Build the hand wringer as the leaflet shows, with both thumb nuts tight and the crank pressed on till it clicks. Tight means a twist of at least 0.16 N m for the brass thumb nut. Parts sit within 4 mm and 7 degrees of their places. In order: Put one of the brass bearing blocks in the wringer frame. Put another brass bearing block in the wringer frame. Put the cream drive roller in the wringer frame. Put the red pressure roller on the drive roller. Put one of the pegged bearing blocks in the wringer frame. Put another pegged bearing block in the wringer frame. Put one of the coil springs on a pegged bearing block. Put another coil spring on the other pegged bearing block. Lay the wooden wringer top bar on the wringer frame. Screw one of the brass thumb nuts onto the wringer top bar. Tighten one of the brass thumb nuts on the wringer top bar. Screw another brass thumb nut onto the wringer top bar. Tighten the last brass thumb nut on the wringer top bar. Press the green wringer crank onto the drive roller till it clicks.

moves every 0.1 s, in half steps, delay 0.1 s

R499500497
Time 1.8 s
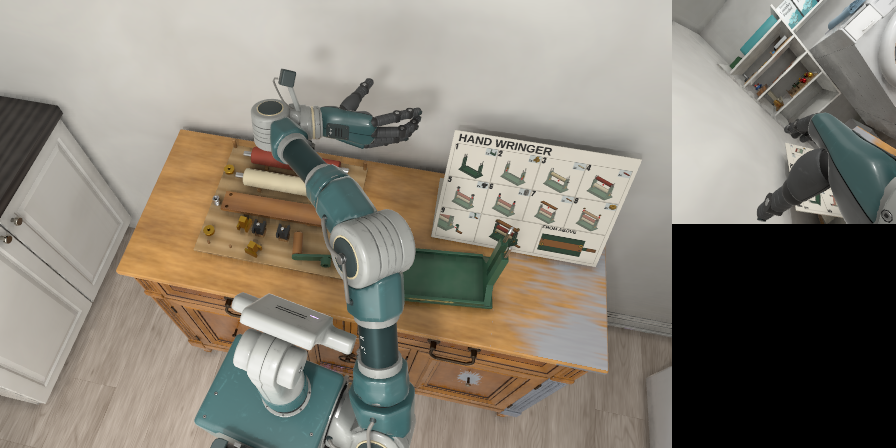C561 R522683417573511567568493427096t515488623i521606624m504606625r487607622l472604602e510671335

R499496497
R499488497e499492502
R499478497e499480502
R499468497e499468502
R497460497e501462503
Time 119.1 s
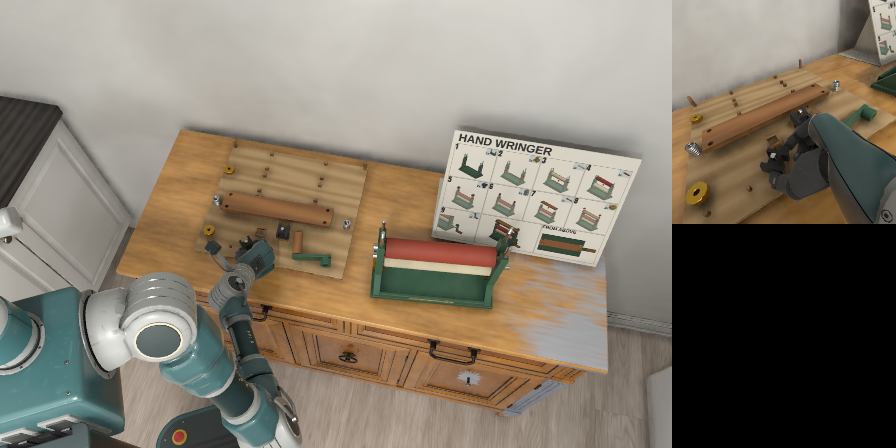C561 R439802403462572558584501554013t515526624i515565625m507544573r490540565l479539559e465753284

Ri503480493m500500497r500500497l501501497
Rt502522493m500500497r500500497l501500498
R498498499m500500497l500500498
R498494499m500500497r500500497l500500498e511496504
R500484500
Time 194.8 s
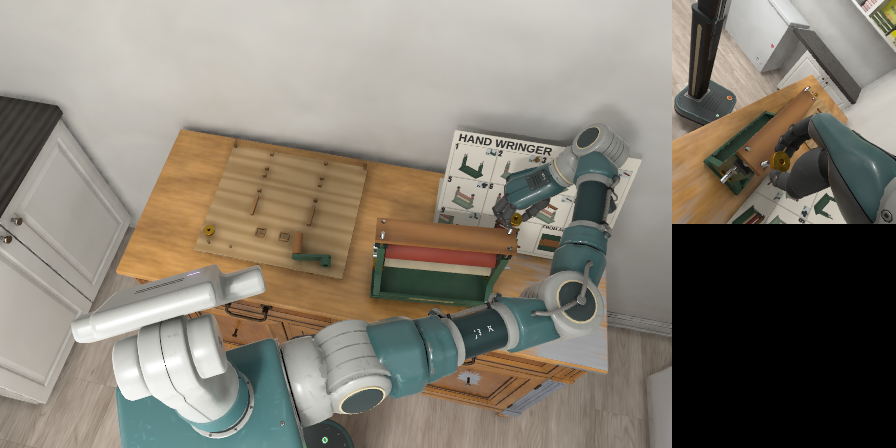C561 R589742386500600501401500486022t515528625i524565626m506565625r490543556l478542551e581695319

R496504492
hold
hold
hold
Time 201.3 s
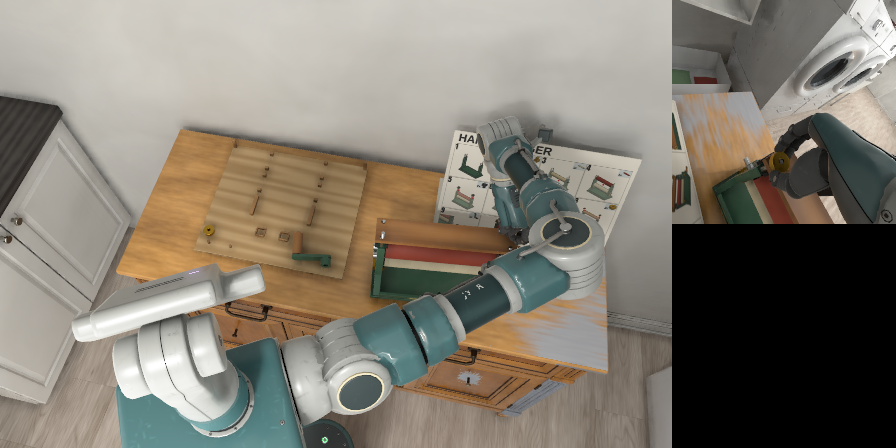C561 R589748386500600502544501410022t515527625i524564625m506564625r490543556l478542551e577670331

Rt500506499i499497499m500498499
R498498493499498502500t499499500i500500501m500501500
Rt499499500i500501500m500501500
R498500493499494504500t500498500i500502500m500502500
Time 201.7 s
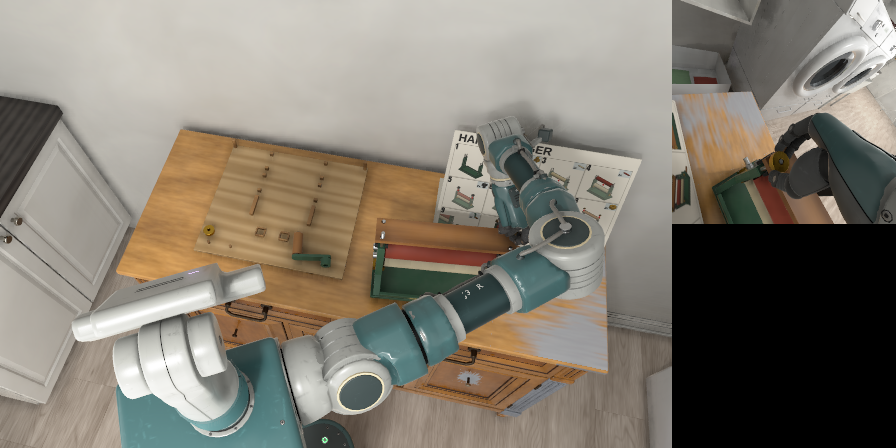C561 R589748386500600501544501410025t516526625i524565626m506565625r490543556l478542551e577670331

R498500493499468502500t500498500i500502500m500503500e515536471
R497500495501436503500t500496500i500505500m500505500r500499501l500500501e531600440
R497500497504412501500t499497499i500504500m500503500r500498504l501498503e527638418
R499500496503398499500t499499499m500502500r500497505l501497504
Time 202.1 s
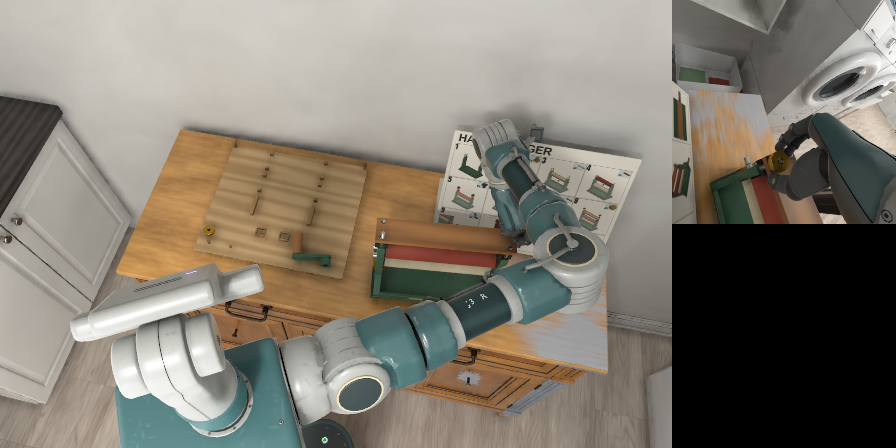C561 R588748386497600501568503426032t516522625i524569626m506569625r490542556l478542551e581686321

R501498496503388497500t500501500r500499506l500499504
R499496497503382497500l500499502e503576396
R501496498503380497500t500501500r500500502l500500502
R501496498503378497500r500500502
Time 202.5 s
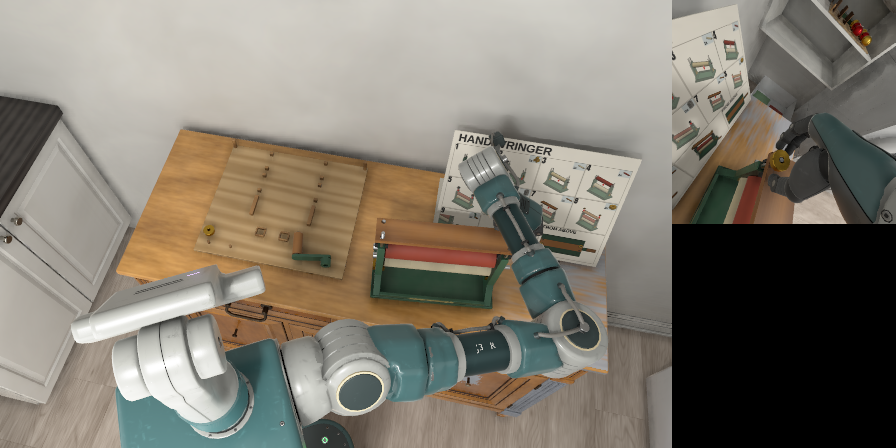C561 R589749385497600501600503494033t515522625i524571626m506570625r490541563l478539556e582703302

R501498498503378499500r500500502l500500503
R499496497503378499500r500500502l501500502e486524402
R498496499504382499500i500499500r500500502
R498496499505388497500l501500501
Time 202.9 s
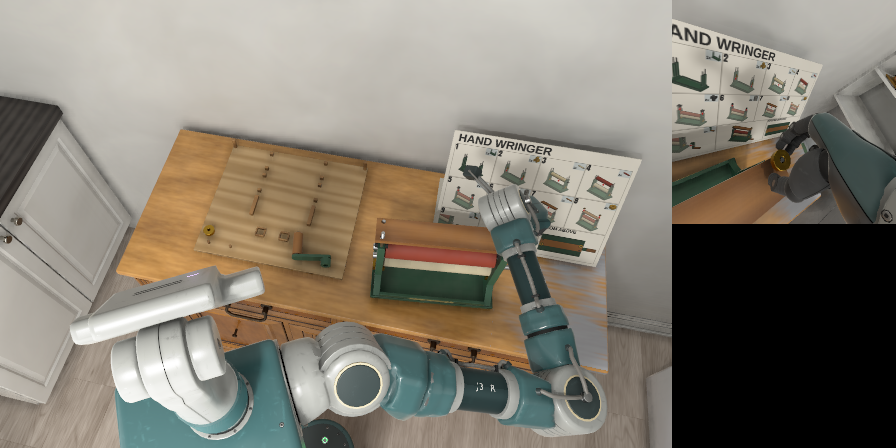C561 R589748385498600500572502570033t515523624i524571626m506570625r490540565l479539559e580708283

R500498500504396499500
R500498500504400499500
R499496502504404499500e503500511
R497496501504404499500e498520533
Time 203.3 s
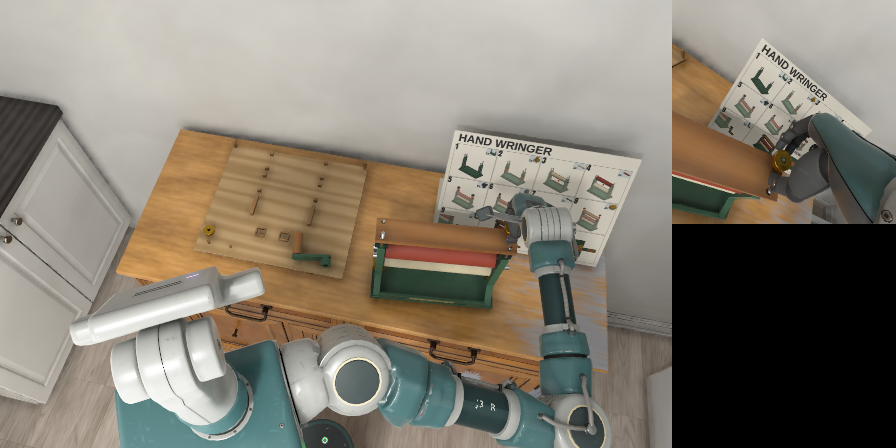C561 R589748385499600501509500600032t515523624i524570626m506571625r490540566l479539559e579707280

R497496501502400501500e496532560
R496498501502394501500e501520580
R496498501502386501500
R496498499502382501500
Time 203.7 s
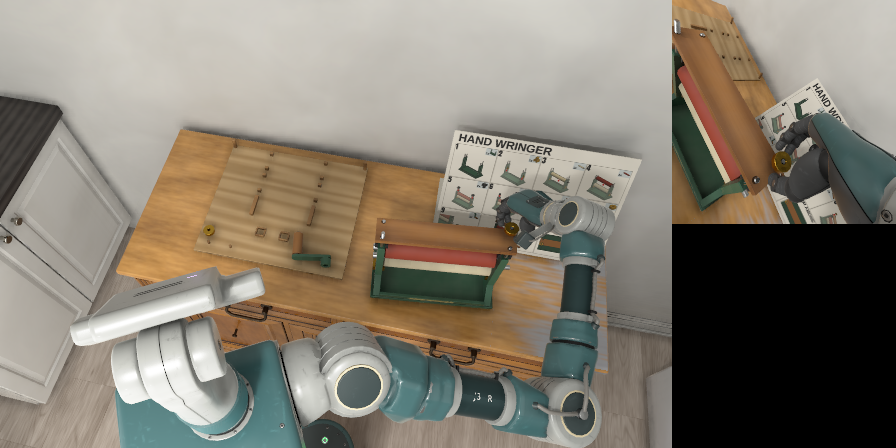C561 R589748385498600501443498582032t515523624i524570626m506571625r490540566l479539559e580711293

R498498499503380499500e519424608
R496498499501380498500
R497496497501384498500e504378614
R499496496500392500500t500501500
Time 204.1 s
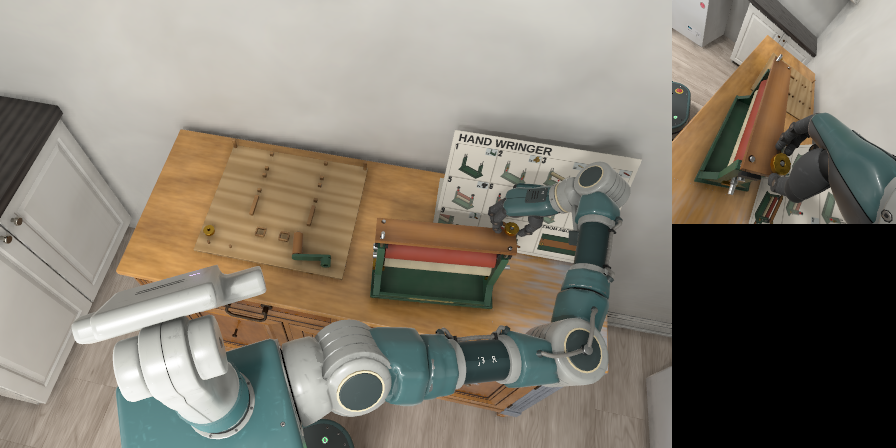C561 R588749386498600502401498514033t515522624i524570626m506571625r490540566l479539559e582694313

R500496494500426500500
R500494494502466501500t500502500
hold
hold
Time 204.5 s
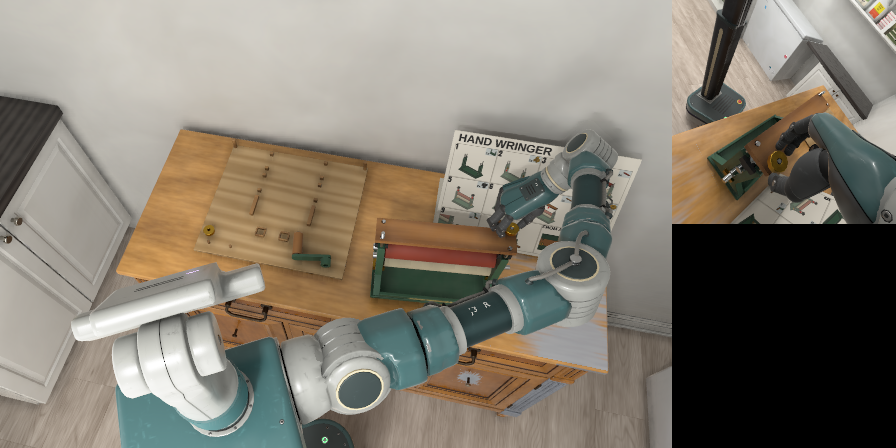C561 R589748387498600502404499471032t515523624i524570626m506571625r490540566l479539559e580680325

hold
hold
R494496494t500499500
R492496491
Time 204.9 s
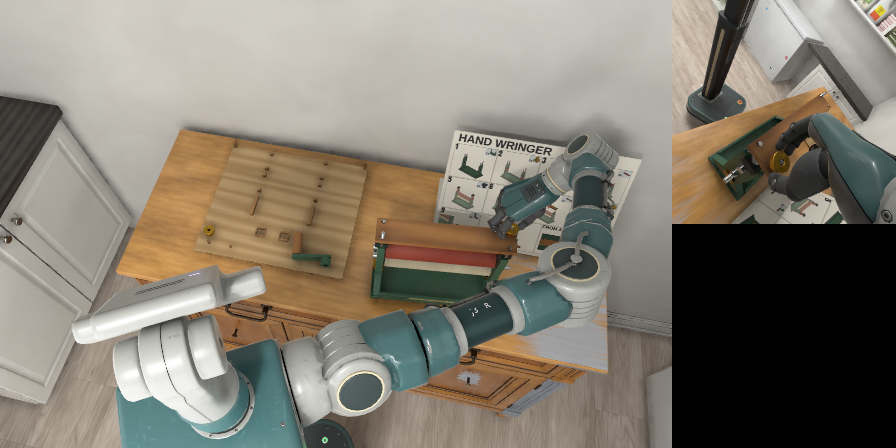C561 R589748386498600502404499472031t515524624i524570626m506571625r490540566l479539559e580680325

hold
hold
Rt500501500
hold
